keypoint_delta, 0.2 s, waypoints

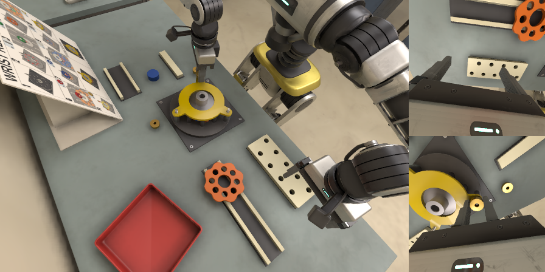R 27 481 470, 0 100 0, -19 0 98, 29. L 270 450 81, 0 100 0, -45 0 89, 110. Base. Camera 566, 7 89 45, 100 -8 0

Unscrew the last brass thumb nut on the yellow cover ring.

R500500500503500532497500468 L500500500 B500500500
